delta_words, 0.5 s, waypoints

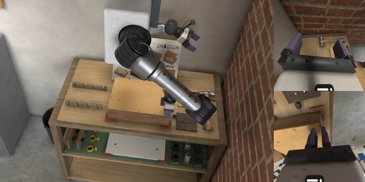R 241 1265 1049, 0 100 0, -11 0 -99, 16. L 399 1044 1390, 86 44 -24, -30 6 -95, 94. Base. Camera 1416, 4 73 69, 100 -5 0

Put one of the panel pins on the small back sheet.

R down 8 near 1 tipaway 0 open 3 L right 0
